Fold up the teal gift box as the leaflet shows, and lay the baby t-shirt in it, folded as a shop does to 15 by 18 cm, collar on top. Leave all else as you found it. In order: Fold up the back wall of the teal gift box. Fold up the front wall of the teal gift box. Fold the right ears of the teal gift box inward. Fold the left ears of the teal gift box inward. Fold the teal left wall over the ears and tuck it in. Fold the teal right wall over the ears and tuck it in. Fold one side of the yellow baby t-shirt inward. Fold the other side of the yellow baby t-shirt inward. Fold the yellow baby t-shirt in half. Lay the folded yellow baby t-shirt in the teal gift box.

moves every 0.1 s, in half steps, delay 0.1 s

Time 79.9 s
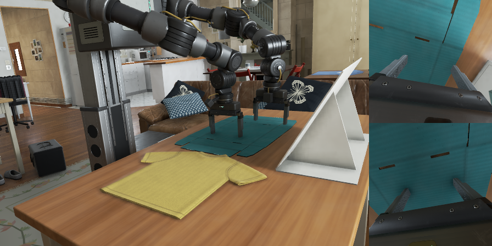C513 R531583520500600500420500560110e492491481 L577576532495600504580506440110e555476575

hold
L503518494
L510526483500502500500
L518530474500504500500
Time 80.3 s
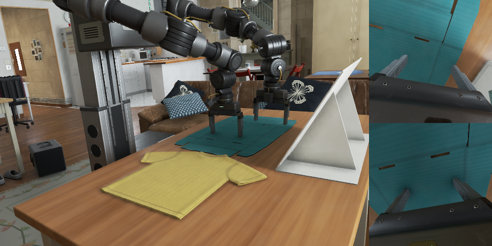C513 R531583520500600500420500560110e492491481 L578577531495600504580506440110e554477573

L519532470500504500500
R498524498 L516530476500504500500
L509530487
R500524498 L504530496
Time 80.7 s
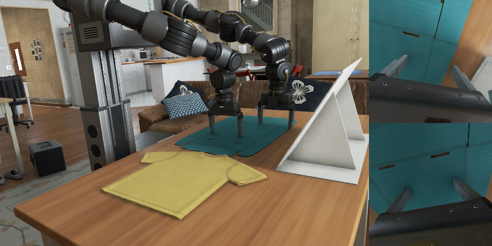C513 R531583520500600500420500560110e492491481 L580580527495600504578507438110e545482561

L502532500
L498530502
L494524505
L493520507
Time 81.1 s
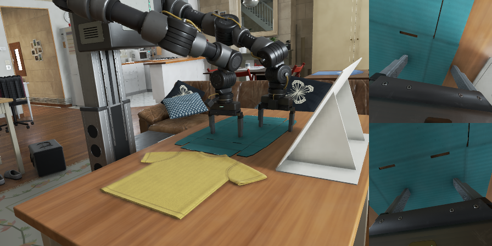C513 R530583520500600500420500560110e492491481 L580583527496600503578506438110e543484561

L491518509
L489518509
hold
hold
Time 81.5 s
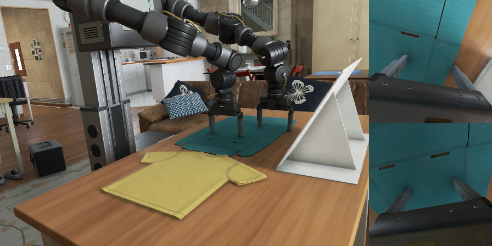C513 R530583520500600500420500560110e492491481 L579583528496600503578505438110e546483565

hold
L495516507
L493516507
L493516507
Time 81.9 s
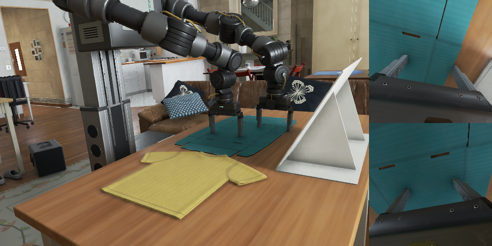C513 R530583521500600500420500560110e492491481 L579583528496600503578505438110e547483566

L493516507
L493512507
L493510507
L494506505
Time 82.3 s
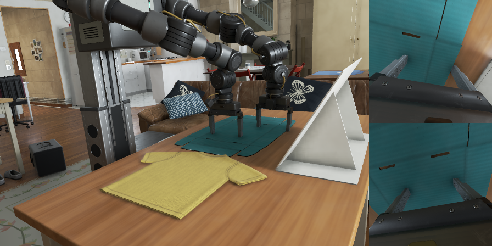C513 R530583521500600500420500560110e492491481 L578582529496600503578505438110e548482567

L494504503
L494502503
L496500502
L500498502
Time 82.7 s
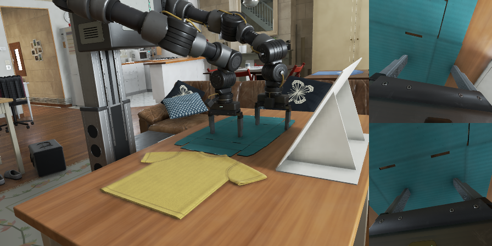C513 R530583521500600500420500560110e492491481 L577580529495600504578506438110e550480569

L498496500
L496498502
L496498504
L498504504
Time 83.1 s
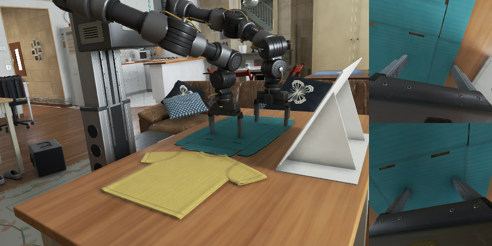C513 R530583521500600500420500560110e492491481 L577577530495600504578506438110e553478572

hold
L500516500
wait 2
R500526496 L503522492500498500500
R500528496 L504526484
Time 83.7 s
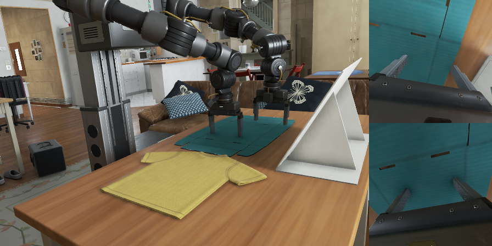C513 R530583521500600500420500560110e492491481 L576576530495600504578506438110e553477572

R500530496 L506530475500498500500
R500532496 L506528475500498500500
L504530484
R500534496 L503532492
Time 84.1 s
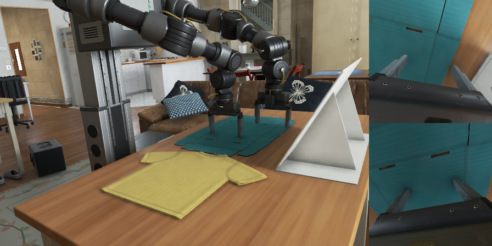C513 R530583521500600500420500560110e492491481 L577578526495600504579506439110e547480564

L502536498
L502534500
L500528502
L496522502
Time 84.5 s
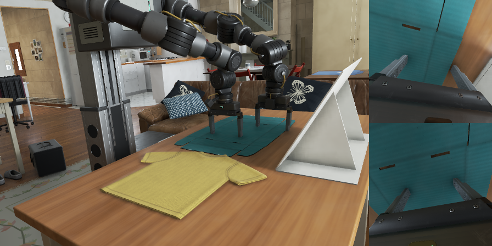C513 R530583521500600500420500560110e492491481 L577582526495600504579506439110e545483562

L494518505
L494516505
L492516505
L491514507
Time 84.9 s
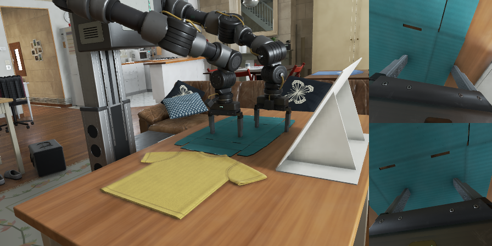C513 R530583521500600500420500560110e492491481 L576582526496600503579505439110e547483566

hold
hold
hold
hold
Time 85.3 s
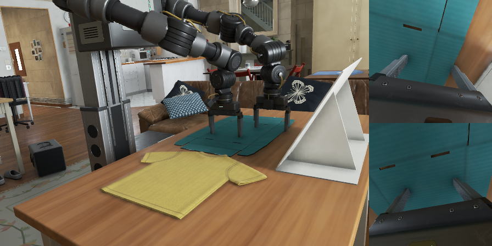C513 R530583521500600500419500559110e492491481 L576582527497600503580505440110e548482567

L492514505
L492512505
L492512505
L492510505
L490508505
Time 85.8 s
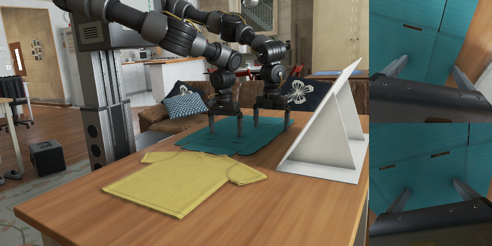C513 R530583521500600500419500559110e492491481 L576581527497600503580505440110e549481568

L490506503
L490506503
L490508503
hold
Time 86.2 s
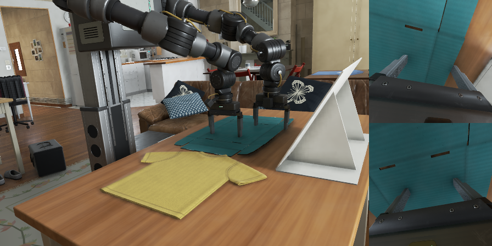C513 R530583521500600500419500559110e492491481 L575580527497600503580505440110e551480569

hold
hold
L488508503
L486502505
L485498507
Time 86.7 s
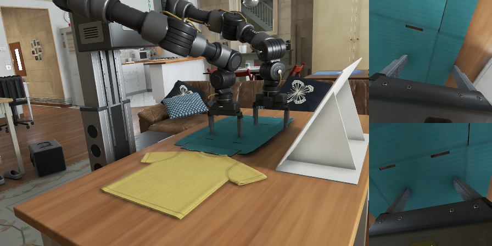C513 R530583521500600500419500559110e492491481 L575579527497600503580505440110e552479571

L483498508
L483498508
L481500508
L481500510
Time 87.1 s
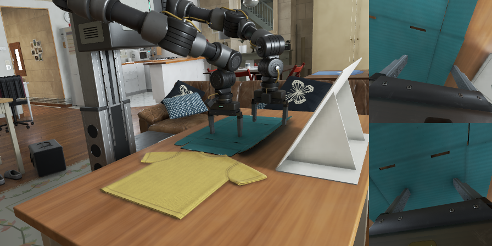C513 R530583521500600500419500559110e492491481 L574575528497600503580504440110e555477574

L479502510
L479504510
L479504510
L479506512
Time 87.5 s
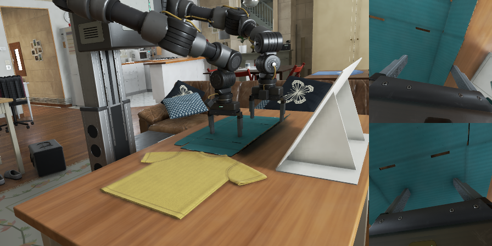C513 R530583521500600500419500559110e492491481 L572572530497600503580504440110e557475578

L479506512
L479508512
L479510512
L479512512
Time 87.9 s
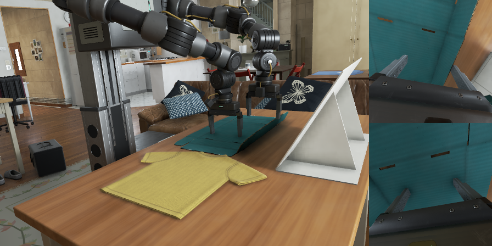C513 R530583521500600500419500559110e492491481 L569570532497600503580504440110e559474582

L479514514
L477516514
L479516516
L479518516
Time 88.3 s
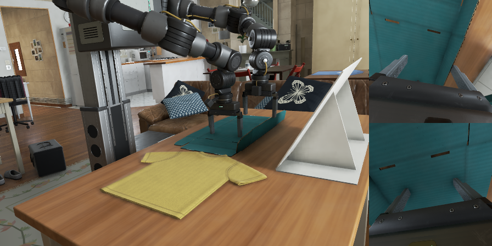C513 R530583521500600500419500559110e492491481 L565569534497600503580504440110e560474585

L481518514
L487520511
hold
hold
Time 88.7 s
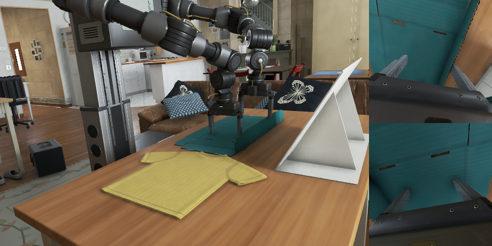C513 R530583521500600500419500559110e492491481 L563569536496600503579505439110e561474587

hold
L509522493
L521524486
L526526481502500502500
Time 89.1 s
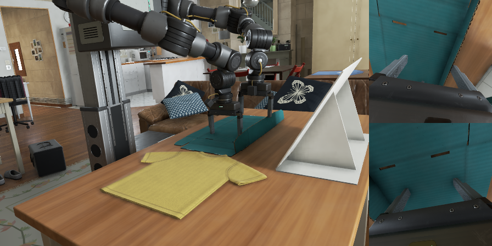C513 R530583521500600500419500559110e492491481 L564569535496600503579505439110e560474585

L526528481
L527530483
L525528484
L517524488
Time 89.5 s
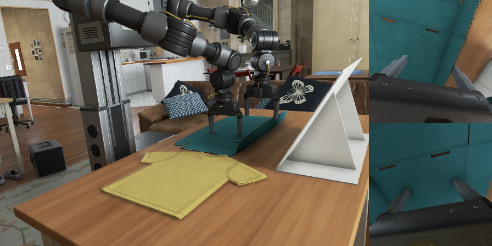C513 R530583521500600500419500559110e492491481 L569571532496600503579505439110e557475580

hold
hold
hold
L491514511
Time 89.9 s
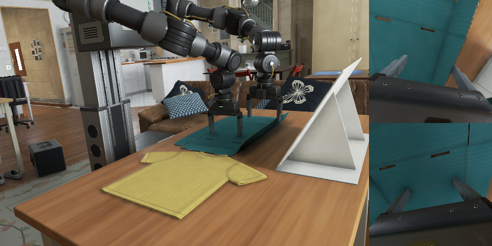C513 R530583521500600500419500559110e492491481 L570572531495600504579506439110e557476578

L480512520
L472510525
L472512525
L474516523
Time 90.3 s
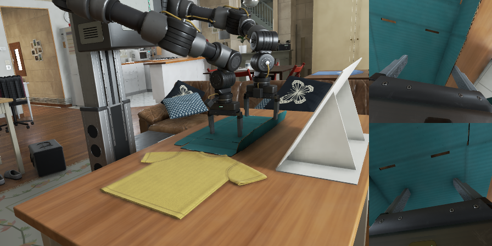C513 R530583521500600500419500559110e492491481 L566571534496600503579505439110e559475585

L476518520
L476524520
L476528520
L476532520
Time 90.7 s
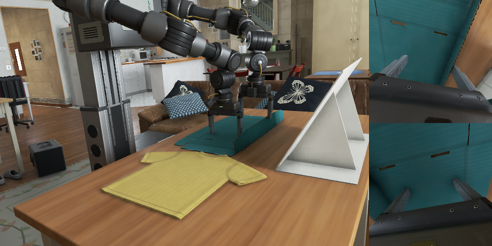C513 R530583521500600500419500559110e492491481 L562571537497600503579504439110e560476589

L480536518
L485536515
L489534511
L493530509
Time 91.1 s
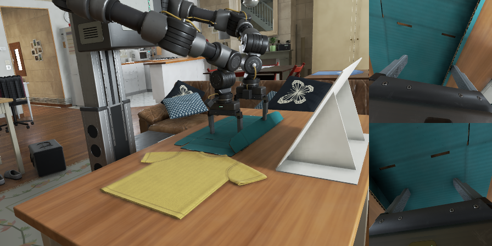C513 R530583521500600500419500559110e492491481 L558573540497600502579504439110e560478591

hold
L506514499
L515502493
L529496483
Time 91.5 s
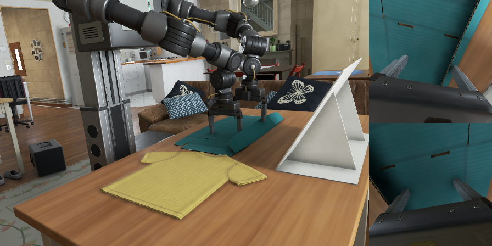C513 R530583521500600500419500559110e492491481 L558574540496600503579504439110e560478591

L538498476
L547504467
L553510465
L538514472
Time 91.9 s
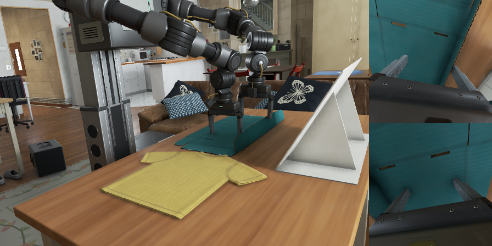C513 R530583521500600500419500559110e492491481 L565571535495600503579506439110e559476584

hold
hold
L504516500
hold
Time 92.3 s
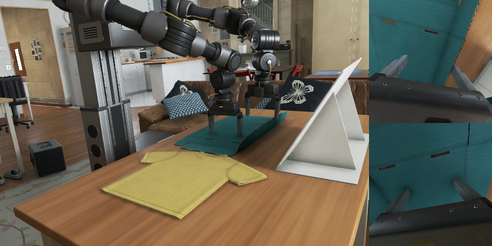C513 R530583521500600500419500559110e492491481 L568570533495600504579506439110e558475582

L510522495
L521530486
L530542477
L534550475
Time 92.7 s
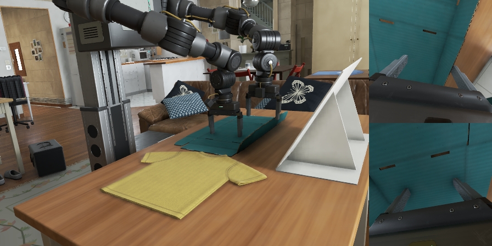C513 R530583521500600500419500559110e492491481 L571572531495600504579506439110e556477577

L526544479
L517532488
hold
hold
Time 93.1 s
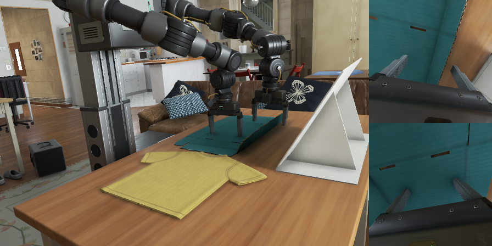C513 R530583521500600500419500559110e492491481 L575576528495600504579506439110e552479571

hold
L479500514
L457484530e543476570
L449480539
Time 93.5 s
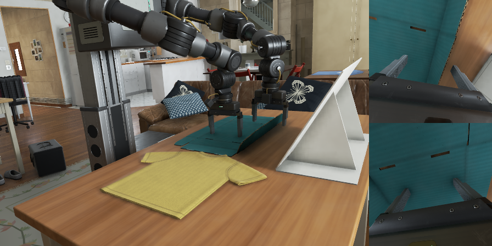C513 R530583521500600500419500559110e492491481 L572575530496600504579506439110e556477578

L455492534
L461506530
L466516525
L470524523
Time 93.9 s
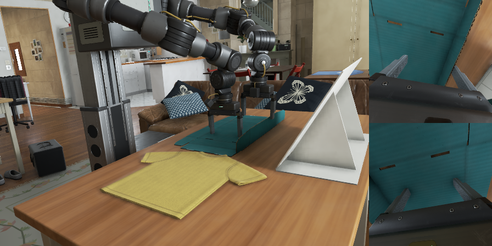C513 R530583521500600500419500559110e492491481 L563571536496600503579505439110e560476588

L474530521
L478536518
L481540514
L483542512
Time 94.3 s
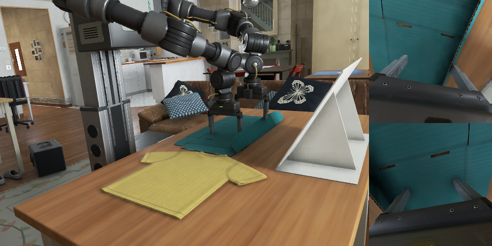C513 R530583521500600500419500559110e492491481 L558573540496600503579505439110e560478591

L487542509
L491538509
L493534507
hold
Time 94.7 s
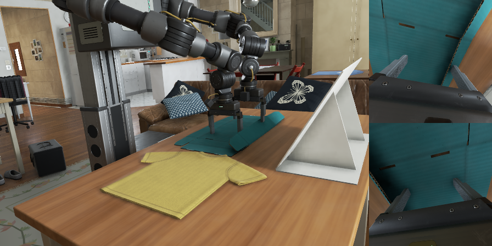C513 R530583521500600500419500559110e492491481 L557575541498600501580502440110e560480593

hold
hold
hold
hold
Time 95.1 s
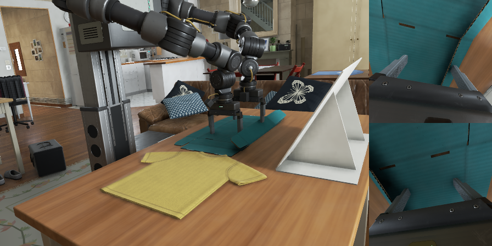C513 R530583521500600500419500559110e492491481 L557575541498600501580502440110e560480593

hold
hold
hold
hold
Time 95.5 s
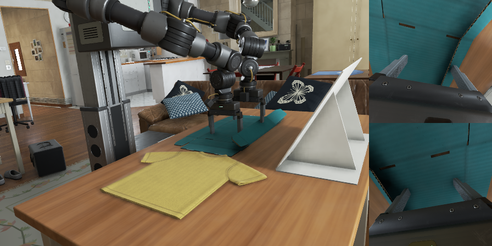C513 R530583521500600500419500559110e492491481 L557575541498600502580502440110e560480593

hold
hold
hold
hold
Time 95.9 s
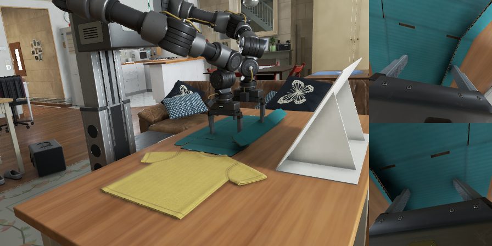C513 R530583521500600500419500559110e492491481 L557576541498600502580503440110e560480593

hold
hold
hold
hold
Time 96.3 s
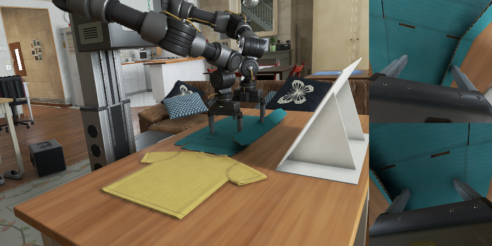C513 R530583521500600500419500559110e492491481 L557576541498600502580503440110e560480593

hold
hold
hold
hold
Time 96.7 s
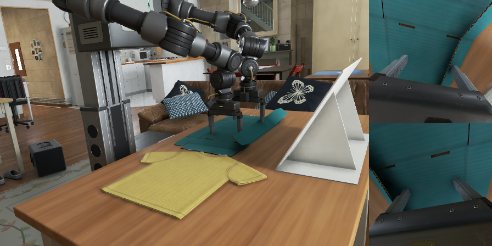C513 R530583521500600500419500559110e492491481 L557576541498600502580503440110e560480593

hold
hold
hold
hold
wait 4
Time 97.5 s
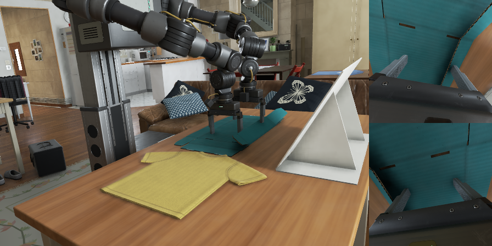C513 R530583521500600500419500559110e492491481 L556576541498600502580503440110e560480593

hold
hold
hold
hold
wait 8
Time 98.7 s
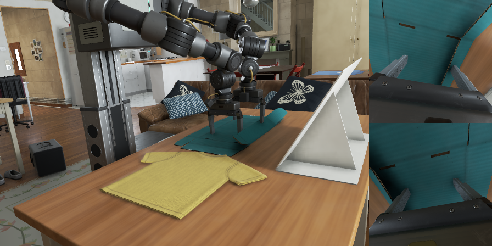C513 R530583521500600500419500559110e492491481 L556576541498600502580503440110e560480593

hold
hold
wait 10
L504514500
L512504495
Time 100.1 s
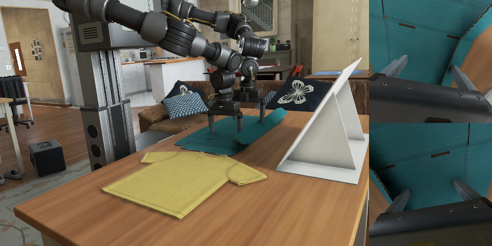C513 R530583521500600500419500559110e492491481 L556576541498600502580503440110e560480593

L521496488
L527494483
L532498479
L534502475
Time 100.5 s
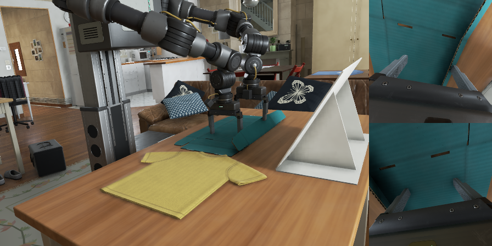C513 R530583521500600500419500559110e492491481 L560572539496600503579505439110e560477590

L538506472
L539506470
L538508472
L532510477
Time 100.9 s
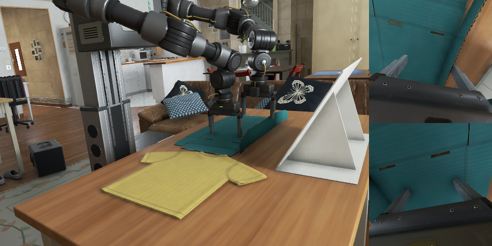C513 R530583521500600500419500559110e492491481 L567570534495600504579506439110e559475583

L521514486
hold
hold
hold
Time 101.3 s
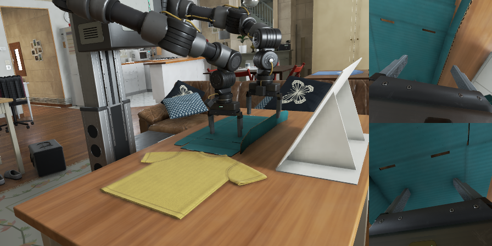C513 R530583521500600500419500559110e492491481 L570569532495600504579506439110e558475580

R500514496 L494500503
R494494501 L485486507
R473486517498502498500e503486486 L473490517498500498500
R451486535495502494500e507480491 L462506526495498494500
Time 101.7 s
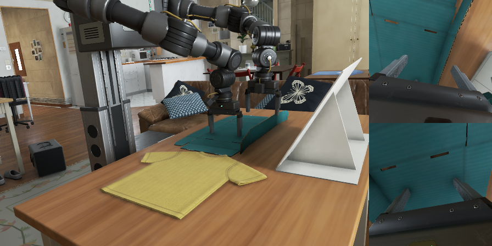C513 R529580522500600500420500560110e492490479 L567566533496600503579505439110e560473584

R434494544493500493500e510478501 L455518532495498492500e513504549
R432500545495500492500e509486509 L459526532495498494500
R434514544498500496500e506496520 L468552523
R440530542e505502528 L479580514
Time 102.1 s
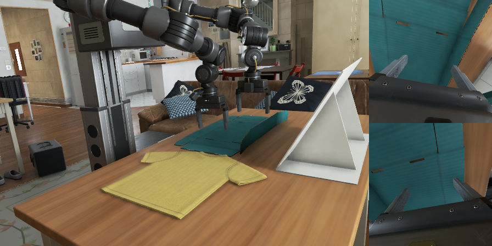C513 R516577531505600496420507560110e494487480 L560568539500600500580500440110e562475593

R460534528e504502524 L488592505500500500500
R483530512 L494584503
R498526500 L498566502
R500524500 L500548500
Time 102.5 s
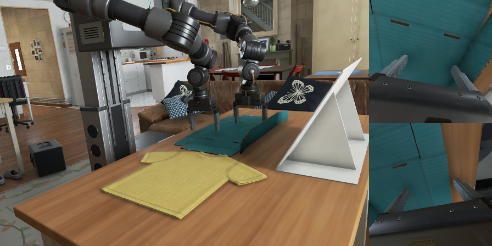C513 R511580534505600496420506560110e494488483 L558581540500600501580501440110e559483592

R500524498 L502536498
R500524498 L500534500
R504522496 L500536502
R508520495
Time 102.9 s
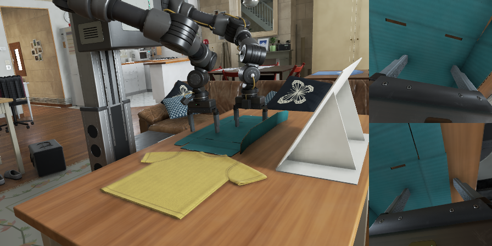C513 R510582534505600497420506560110e494489483 L558583539500600500580500440110e558484591

R511518493
R513516491
R513514491
R511514493
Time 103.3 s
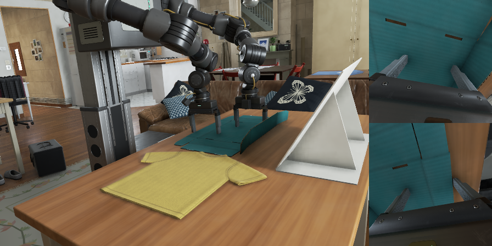C513 R512582533505600497420506560110e494488483 L558583539500600500580500440110e558484591

hold
hold
R504516498
R498518500
hold
